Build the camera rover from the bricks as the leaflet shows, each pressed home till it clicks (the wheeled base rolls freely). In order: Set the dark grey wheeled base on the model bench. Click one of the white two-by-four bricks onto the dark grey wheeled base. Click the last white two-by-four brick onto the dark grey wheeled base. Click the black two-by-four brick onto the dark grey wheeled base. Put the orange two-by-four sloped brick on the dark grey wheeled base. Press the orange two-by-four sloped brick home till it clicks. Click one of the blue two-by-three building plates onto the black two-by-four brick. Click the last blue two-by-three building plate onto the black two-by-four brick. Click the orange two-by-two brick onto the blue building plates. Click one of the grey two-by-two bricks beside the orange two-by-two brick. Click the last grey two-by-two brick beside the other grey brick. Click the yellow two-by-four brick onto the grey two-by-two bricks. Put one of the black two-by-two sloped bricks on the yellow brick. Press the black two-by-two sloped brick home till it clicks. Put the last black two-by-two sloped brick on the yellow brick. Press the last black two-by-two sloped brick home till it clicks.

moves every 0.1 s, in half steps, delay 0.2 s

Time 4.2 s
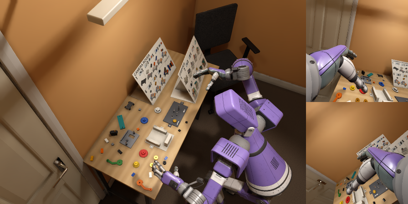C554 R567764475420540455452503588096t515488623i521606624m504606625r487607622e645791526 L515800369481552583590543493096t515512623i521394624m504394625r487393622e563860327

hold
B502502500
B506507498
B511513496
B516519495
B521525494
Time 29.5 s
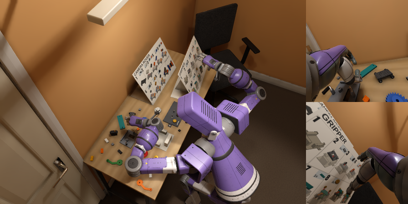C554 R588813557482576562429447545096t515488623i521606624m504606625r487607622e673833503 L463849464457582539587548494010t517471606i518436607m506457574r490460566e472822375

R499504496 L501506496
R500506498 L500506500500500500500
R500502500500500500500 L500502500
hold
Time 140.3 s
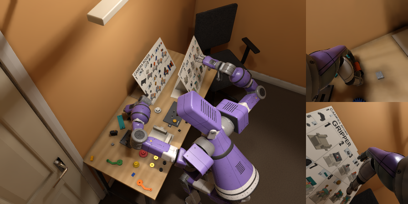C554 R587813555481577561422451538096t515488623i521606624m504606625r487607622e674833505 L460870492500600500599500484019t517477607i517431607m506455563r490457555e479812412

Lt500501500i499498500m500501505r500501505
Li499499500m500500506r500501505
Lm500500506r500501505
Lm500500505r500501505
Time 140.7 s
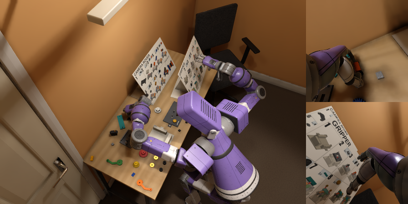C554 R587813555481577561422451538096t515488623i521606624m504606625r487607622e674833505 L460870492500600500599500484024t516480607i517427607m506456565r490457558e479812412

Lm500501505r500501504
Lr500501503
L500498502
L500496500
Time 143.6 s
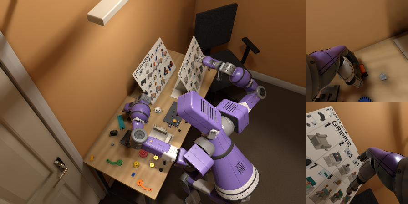C554 R587813555481577561422451538096t515488623i521606624m504606625r487607622e674833505 L460863491500600500599500484027t516480607i521436622m505442608r490460566e479808411

L512496501493498505500i500496502m499497505
L516496501491498506500m500497505
L518496502488498508500m500497505
L518494502488498508500m500496505
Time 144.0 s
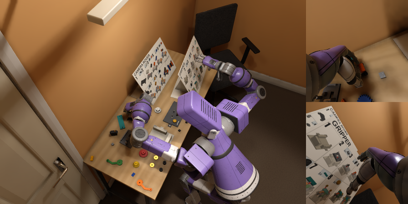C554 R587813555481577561422451538096t515488623i521606624m504606625r487607622e674833505 L462863490497600496599502485031t516480607i521429625m504438615r490460566e479807413

L516494501491500506500m500496504
L512496501493500505500m500496504
Lm500496504
L502500500m500496503
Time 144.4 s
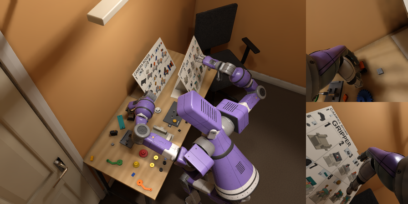C554 R587813555481577561422451538096t515488623i521606624m504606625r487607622e674833505 L466862490492599489599506485034t516480607i521429625m504433621r490460566e482806417

L500500500498498500500m500498502
hold
L502500500
hold
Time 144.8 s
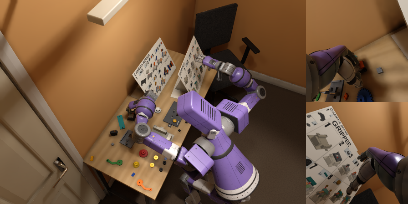C554 R587813555481577561422451538096t515488623i521606624m504606625r487607622e674833505 L466861490492599487599507486036t516480607i521429625m504429625r490460566e482806418

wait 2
L500506500500504500500
L500510500498508500500
L498510498
L498508498
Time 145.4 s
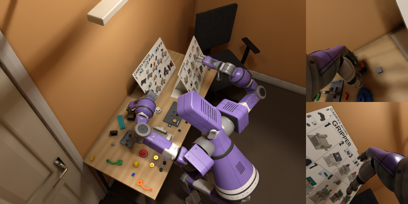C554 R587813555481577561422451538096t515488623i521606624m504606625r487607622e674833505 L466862490492599487599506485036t516480607i521429625m504429625r490460566e482806418

L500508500
L500510500i501499500
L500514500
L500516498i501498501
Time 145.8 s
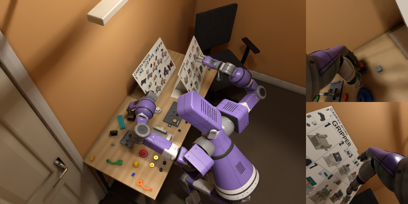C554 R587813555481577561422451538096t515488623i521606624m504606625r487607622e674833505 L466863490491599487598507482036t516480607i521429625m504429625r490460566e482807418

L500520498
L498526498i501497502
L500532498
L500536498e500510502
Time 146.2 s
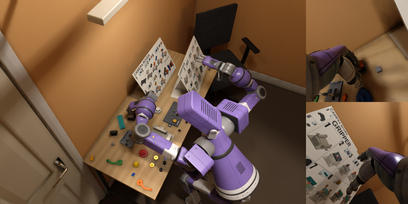C554 R587813555481577561422451538096t515488623i521606624m504606625r487607622e674833505 L466863490490599487598508483036t516480607i521429625m504429625r490460566e482807418

L498534498i501495502e500508502
L499534496i502494502
Li502492501
Li503491501
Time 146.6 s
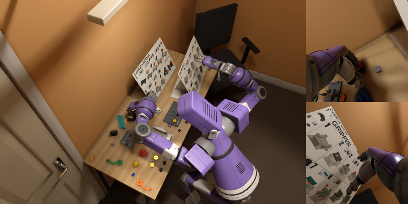C554 R588813555481577561422450538096t515488623i521606624m504606625r487607622e674833505 L466864491489599488598509483035t516480607i521430626m504429625r490460566e482807418

L499534496i503490500
Li503489501
Li503489501
Li502491502
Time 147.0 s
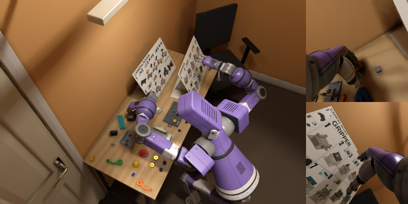C554 R588813555481577561422450538096t515488623i521606624m504606625r487607622e674833505 L466864491488599488598510483036t516480607i521429625m504429625r490460566e482807418

Li501495502m499500501
Li500499502m499499501
Li499502502
Li499504502m500498501
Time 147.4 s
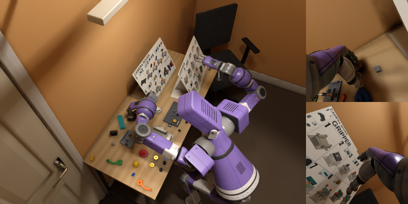C554 R588813555481577561422450538096t515488623i521606624m504606625r487607622e674833505 L466864491488599488598510483037t516480607i522428624m504429625r490460566e482807418

Lm501497501
Li501502502m502497501
L501528496i503499501m502497500
L501520496i505498500
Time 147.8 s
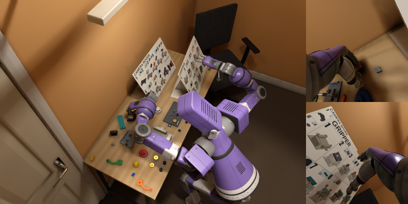C554 R588813555481577561422450538096t515488623i521606624m504606625r487607622e674833505 L466864491488599488598510483035t516480607i519431626m504429626r490460566e482807418

L500514498i506496499
L500508498i505493499m498500500
L500504498i501493498m497502500
L500500498499500496500i497494499m496503500
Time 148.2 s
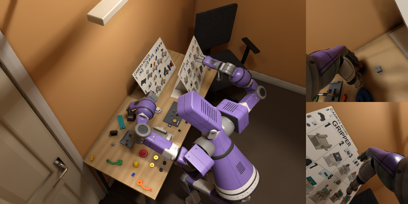C554 R587813555481577561422451538096t515488623i521606624m504606625r487607622e674833505 L466864490489599487598509482037t516480607i523430625m506427625r490460566e482807418

L500494500i495500500m498504500
L500490500i497504501m500501500
L500492500i499505501m502499500
Lm502498500
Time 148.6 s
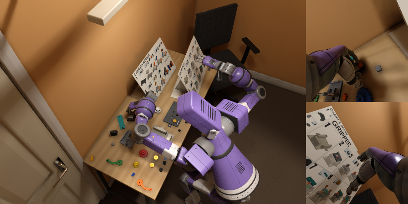C554 R587813555481577561422451538096t515488623i521606624m504606625r487607622e674833505 L466863490491599486598506482038t516480607i522423624m502430625r490460566e482806418

hold
hold
L492500498505500497500t501496499i494488491m502526472
L487500495507500495500t501496500i495493483m502527449
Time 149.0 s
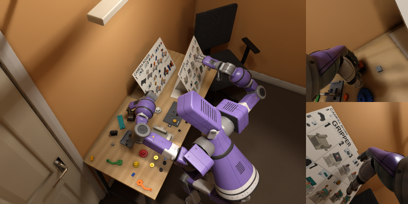C554 R587813555481577561422451538096t515488623i521606624m504606625r487607622e674833505 L466862490492599486598506482037t516480607i521428625m504429625r490460566e482806418

L483498494509500494500i497498485
L484498497509500494500t500496500i500506492m501502479
L485498495509498496500i501509498
L485500495509498496500i500506500
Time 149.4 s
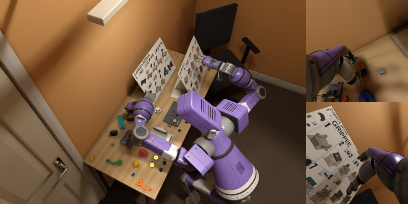C554 R587813555481577561422451538096t515488623i521606624m504606625r487607622e674833505 L463862490495600492598503483021t517476607i516423609m506456576r490460566e481806415

L485500495509500494500t501500500i500505500
L487498495509500494500i500503500
L490498498t500501500i500501499
Lt500497499i501506498m500500499r500500499
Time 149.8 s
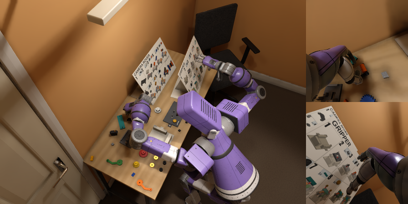C554 R587813555481577561422451538096t515488623i521606624m504606625r487607622e674833505 L460862489499600498599500484014t517473606i517432608m506457574r490460566e478807410

L500502500t500499500i500501500m499500500r500500501
Lt500496499i501504499m500500499r500500499
Lt500501501i500498501m500500501r500500501
Lt500501500
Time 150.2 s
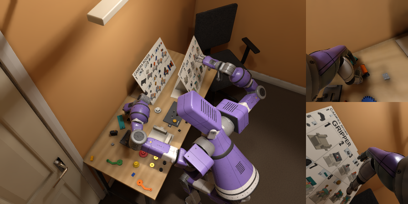C554 R587813555481577561422451538096t515488623i521606624m504606625r487607622e674833505 L460862489500600500599500484011t518472606i518435607m506457574r490460566e478808409

hold
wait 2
Le498516502
Le494540499
Le494552499
